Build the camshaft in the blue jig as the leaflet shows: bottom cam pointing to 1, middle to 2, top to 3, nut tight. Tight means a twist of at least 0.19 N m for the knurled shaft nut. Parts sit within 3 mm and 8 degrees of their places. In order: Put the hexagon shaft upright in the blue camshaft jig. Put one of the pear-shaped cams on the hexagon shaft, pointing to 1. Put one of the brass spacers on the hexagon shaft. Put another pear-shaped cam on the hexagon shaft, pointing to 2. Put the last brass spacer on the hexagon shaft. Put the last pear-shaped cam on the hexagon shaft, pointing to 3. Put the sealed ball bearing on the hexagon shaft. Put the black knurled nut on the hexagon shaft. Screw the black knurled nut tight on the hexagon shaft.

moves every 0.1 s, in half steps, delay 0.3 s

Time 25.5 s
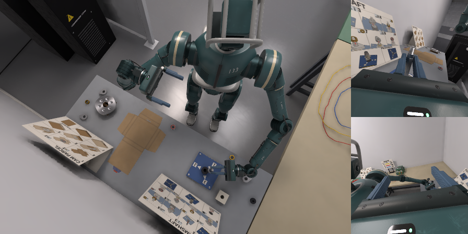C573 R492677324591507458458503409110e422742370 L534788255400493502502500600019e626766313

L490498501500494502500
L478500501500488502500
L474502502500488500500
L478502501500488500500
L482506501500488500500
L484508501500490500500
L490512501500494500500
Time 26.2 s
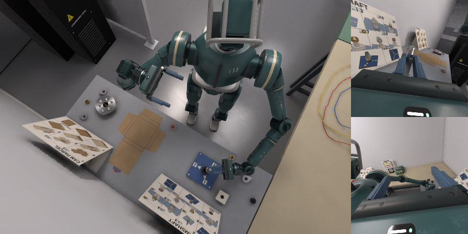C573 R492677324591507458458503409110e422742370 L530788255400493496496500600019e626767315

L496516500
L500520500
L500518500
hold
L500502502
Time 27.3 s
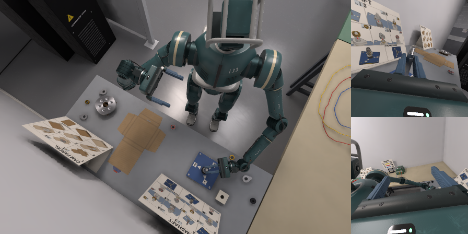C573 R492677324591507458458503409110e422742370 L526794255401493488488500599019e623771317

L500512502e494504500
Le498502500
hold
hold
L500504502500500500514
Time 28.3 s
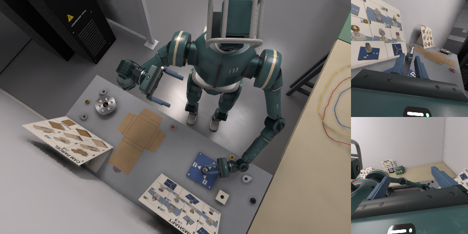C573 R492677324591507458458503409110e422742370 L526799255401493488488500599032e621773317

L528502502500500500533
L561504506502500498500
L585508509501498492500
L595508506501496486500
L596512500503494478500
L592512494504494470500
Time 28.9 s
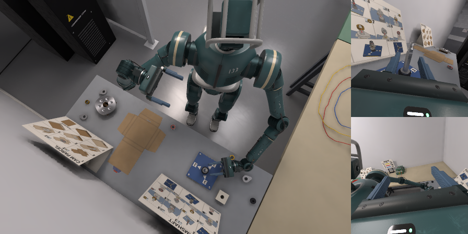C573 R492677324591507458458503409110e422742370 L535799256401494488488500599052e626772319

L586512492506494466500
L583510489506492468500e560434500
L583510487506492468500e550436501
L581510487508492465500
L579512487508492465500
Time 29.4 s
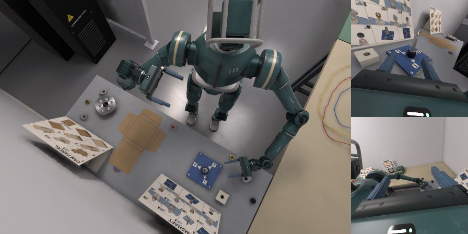C573 R492677324591507458458503409110e422742370 L560802255404520482482500598066e646761323

L581512483508492467500
L585512481508492467500
L585514481510492467500
L579518479510494469500
L569520478508494473500
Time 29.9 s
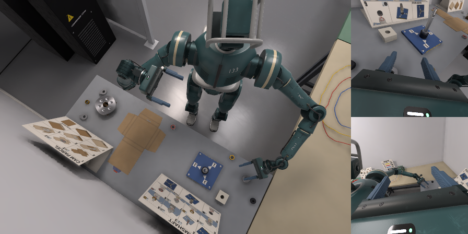C573 R492677324591507458458503409110e422742370 L582806251416550477474500596066e657745323

L545522481505496482500
L521522487503498488500
L506514494502498494500
hold
L500502500
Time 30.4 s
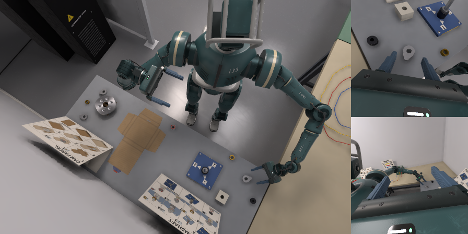C573 R492677324591507458458503409110e422742370 L599811246431569477468500595066e658739322

hold
L500500500
hold
hold
L478516497
L455532493500498500500
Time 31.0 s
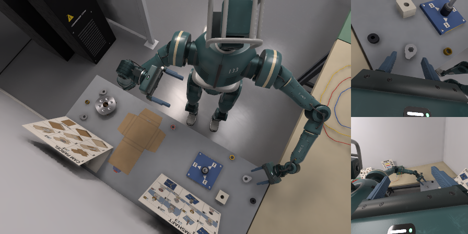C573 R492677324591507458458503409110e422742370 L600812245433570477467500595066e658739321

L453536491
L465532490
L473528492
L480522493
L488512497
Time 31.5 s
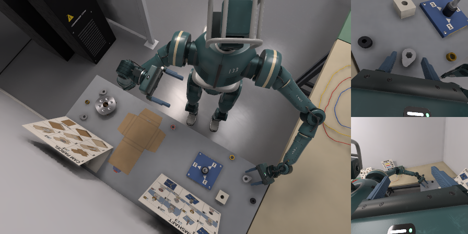C573 R492677324591507458458503409110e422742370 L592818244433570476467500594066e654743318

hold
hold
hold
hold
L500500500500500500460
L500500500500500500460
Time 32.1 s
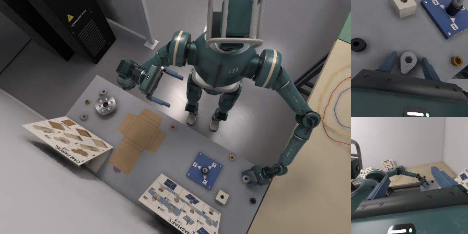C573 R492677324591507458458503409110e422742370 L588822243433570476467500594066e649746316

L500500500500500500460
L500500500500500500460
L500500500500500500460
L500500500500500500490
L500484500500498500490
L498456498500496500490
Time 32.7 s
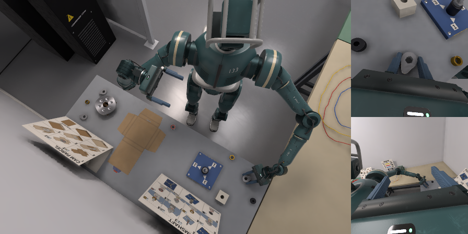C573 R492677324591507458458503409110e422742370 L588822243433570476467500594042e650746316

L494428498500494500500
L486410503500492500500e530442506
L474402506500488502500e528438506
L463404510500486502500
L453412513500486500500
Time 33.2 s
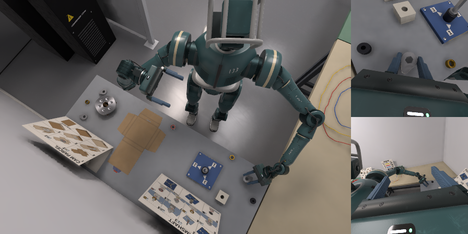C573 R492677324591507458458503409110e422742370 L588814242434571474464500593041e653741317

L441418516500486502500
L429432521500484502500
L417448525500484502500
L407468526502486502500
L403488524502484502500
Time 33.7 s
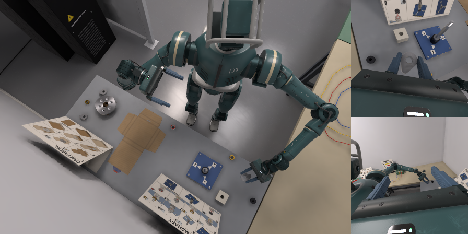C573 R492677324591507458458503409110e422742369 L577790246438571466452500588041e658727318

L405502522500484502500
L409510522500486502500
L423510517500490500500
L443506512500492500500
L466502506
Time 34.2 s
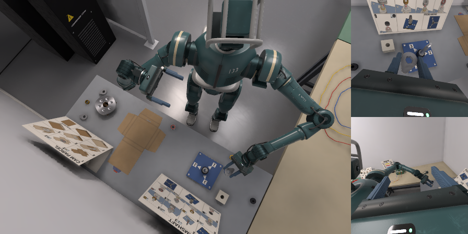C573 R492677324591507458458503409110e421742370 L553783252443570457440500580041e649727308

L486500503
hold
hold
hold
hold
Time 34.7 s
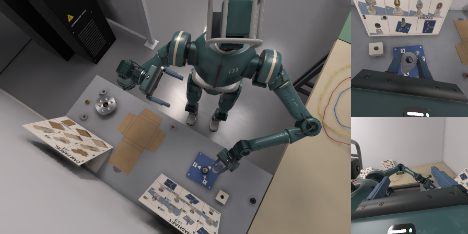C573 R492677324591507458458503409110e421742370 L540784254446570454435500576041e639732302

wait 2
L482500499500498500500e481498489
L462500496500496500500e465502480
L454502495500496500500
L458506497500496500500
L466512498
L474516498500498500500
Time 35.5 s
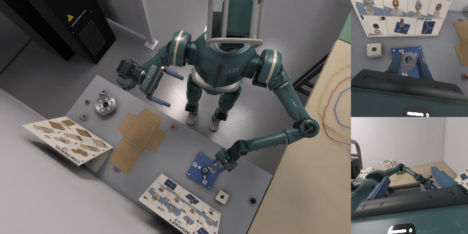C573 R492677324591507458458503409110e422742370 L536785254447570453434500575041e636732300

L486518499
L496522500
L500524502
L500524502
L500524500
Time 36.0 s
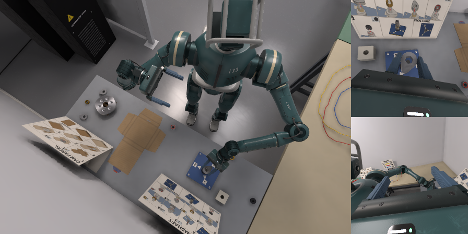C573 R492677324591507458458503409110e422742370 L527788253448571452433500574041e627736297

L500526500
L500530500e496510502
L500534502e496512502
L500540502e494520504
L500546502e492526507
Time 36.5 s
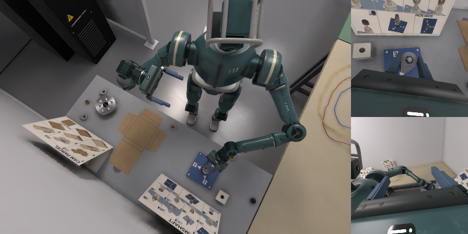C573 R492677324591507458458503409110e422742370 L527795253448571452433500574041e626740298

L500548500e490526507
L498544500e490522507
L498534502
L498524502
L498512502
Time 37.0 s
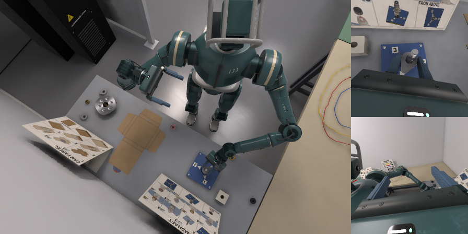C573 R492677324591507458458503409110e422742370 L528807253448571452432500574041e625746300

L498508502
hold
hold
L498508502502500500517
hold
hold
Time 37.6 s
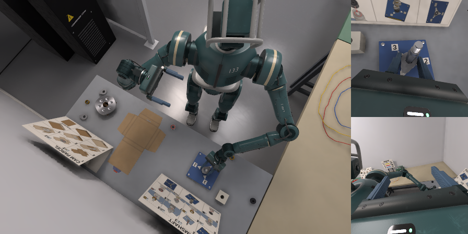C573 R492677325591507458458503409110e422742370 L528811253448570451432501574041e624749301

hold
hold
hold
hold
L515480513500500502495
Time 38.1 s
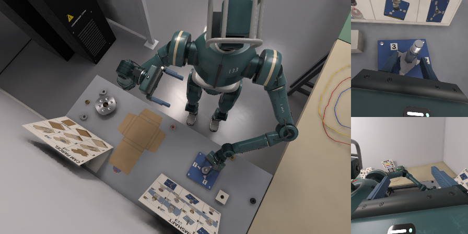C573 R492677324591507458458503409110e422742370 L527813253448570452432501574058e623749301

L532458526
L548448527500502500500
L557446520500506498500
L573452507502512498500e571438517
L586458496502514500500e572430523
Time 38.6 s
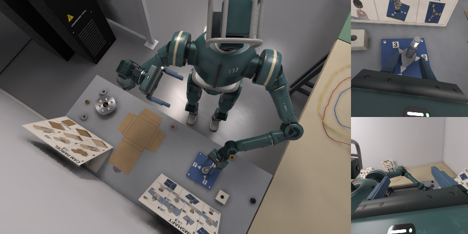C573 R492677324591507458458503409110e422742370 L532807257447570452433500574053e628747302

L596466496500516500500
L600478502500516498500
L599494514500516498500
L596508526500516498500
L587526541500516498500
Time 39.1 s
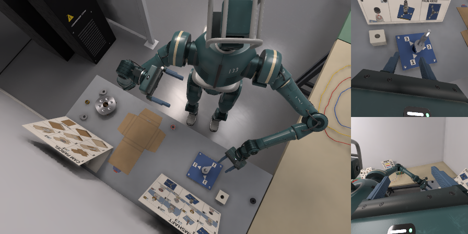C573 R492677324591507458458503409110e422742370 L554795259443571459442500581053e648732308

L574540555502516498500
L554552565502516498500
L536556562500514498500
L515552547500510500500
L500542532500506500500
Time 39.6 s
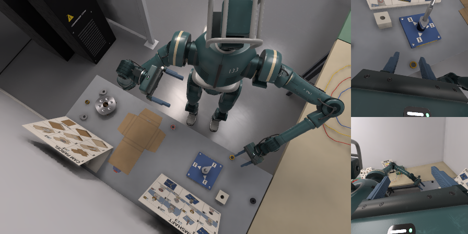C573 R492677324591507459458503409110e422742370 L577801269438572468454500589053e663724323

L495522514
L498506504
hold
hold
hold
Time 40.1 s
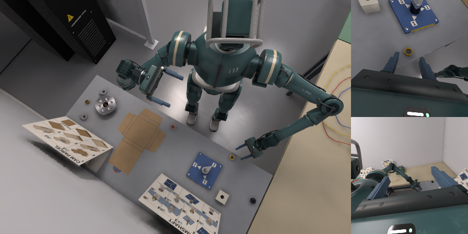C573 R492677324591507458458503409110e422742370 L580811279436572472460500592053e664726326

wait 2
L490518495
L479534487
L473538486
L475534488e474518468
L477526491e476518475
L479520491500500500500e481520483
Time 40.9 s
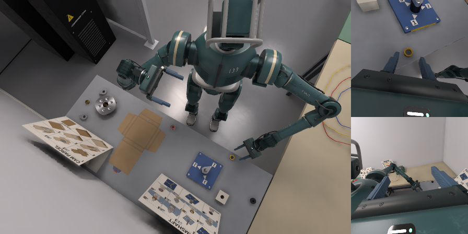C573 R492677325591507458458503409110e422742370 L577815277437572472460500592053e662729323

L484520493e485520489
L488516493e487516491
L494508496e494510496
Le498504500
hold
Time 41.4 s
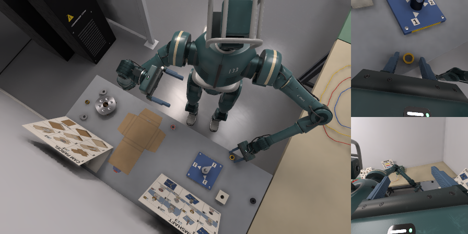C573 R492677324591507458458503409110e421742370 L571822274437572472460500592053e656734317

hold
hold
L500500500500500500460
L500500500500500500460
L500500500500500500460
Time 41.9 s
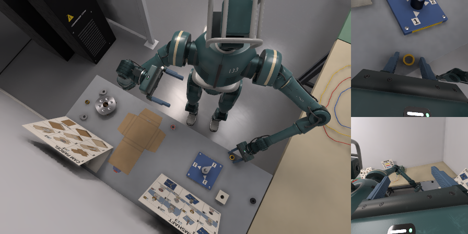C573 R492677324591507458458503409110e422742370 L571823274437572472460500592053e655735317

L500500500500500500460
L500500500500500500467
hold
L500496500
L498468500
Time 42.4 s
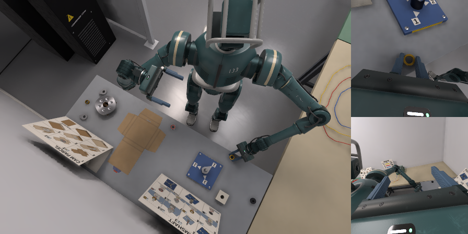C573 R492677324591507458458503409110e422742370 L571823274437572472460500592029e655735317

L496438496
L483416491500498500500
L469406484500496500500
L454408477500494500500
L440416470500494500500
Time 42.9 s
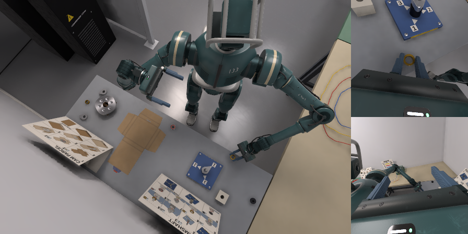C573 R492677324591507458458503409110e422742370 L570814274437572472460500591029e657732318

L426430465500494500500
L417442461500494502500
L415456459500494502500e436496442
L417468461500496500500e434498446
L432480468500496500500e441502458
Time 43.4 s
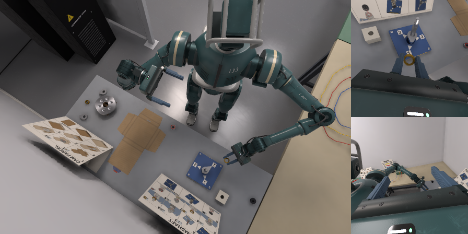C573 R492677324591507458458503409110e422742370 L554792266439572469455500589029e654729314

L450492477e456508473
L475498488e479504487
hold
hold
hold
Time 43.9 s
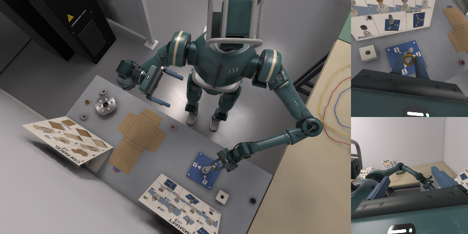C573 R492677324591507458458503409110e421742370 L536786258439572467452500588029e639729301

hold
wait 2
L484500493
L465502486
L457504485
L463508484
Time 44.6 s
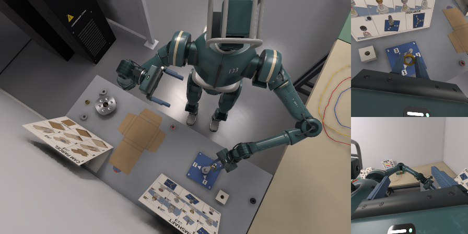C573 R492677324591507458458503409110e421742370 L536786257439572467452500588029e638729301

L477514491
L492518497
L500522498
L500524500
L500524502
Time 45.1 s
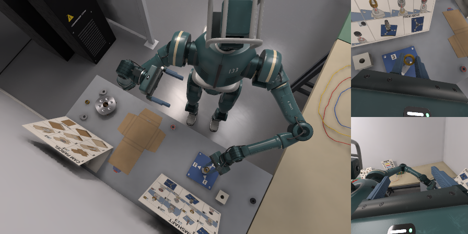C573 R492677324591507458458503409110e421742370 L527788254439572467452500588029e629731297

L500524502
L500526500
L500528500
L500534500
L500540500e490514501
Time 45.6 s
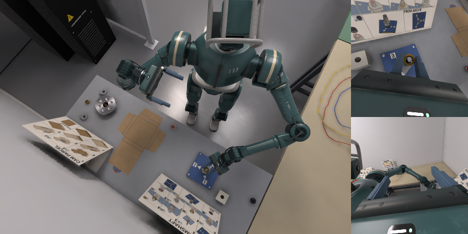C573 R492677324591507458458503409110e421742370 L527795254439572467452500588029e628735297

L500542500
L498540502
L500534502
L500524500
L498514502
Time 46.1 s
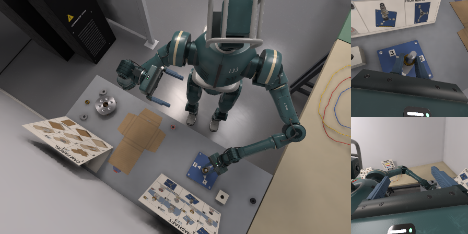C573 R492677324591507458458503409110e422742370 L527805254439572467452500588029e626739298

hold
hold
L498508502502500500516
hold
hold
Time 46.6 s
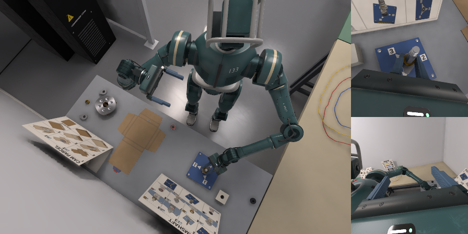C573 R492677325591507458458503409110e422742370 L528808254439572466452501588029e625742299

hold
hold
hold
L523480509
L545456519
L562436524500496500500
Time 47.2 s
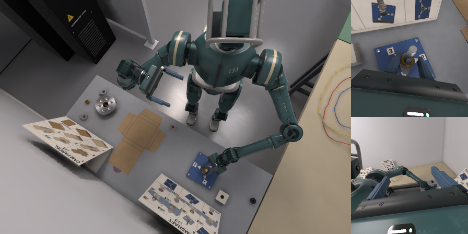C573 R492677325591507458458503409110e422742370 L527809254439572466452500588044e625742299

L572430529500492500500e578458531
L582432529500488500500e583456541
L588438524500486502500e586460553
L590444522500486502500e582464561
L585448521498488500500e574464563
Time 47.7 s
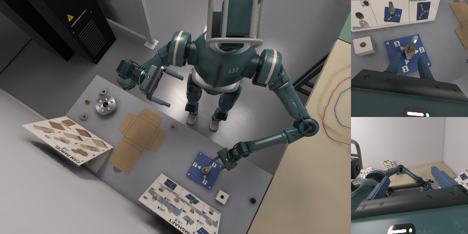C573 R492677324591507459458503409110e422742370 L542795260441572464448500585045e639736303

L569460516498492500500
L549472511500494500500
L526486504
L508496501
hold
